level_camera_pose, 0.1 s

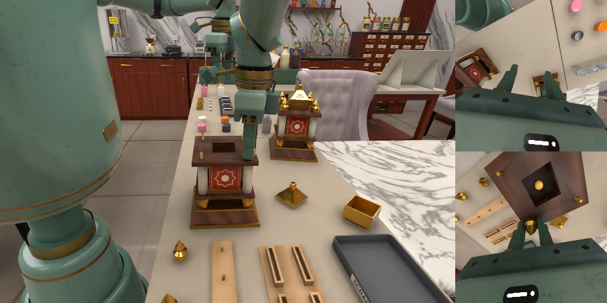R 46 212 439, 0 100 0, 21 0 98, 25. L -12 136 770, 0 100 0, 52 0 86, 54. Base. Camera 386, 1 44 90, 100 -2 0
R512553360500600500521500598025 L497534442500600500552500586054 B500500500

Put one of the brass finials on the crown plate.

R511553360500600500534500594021
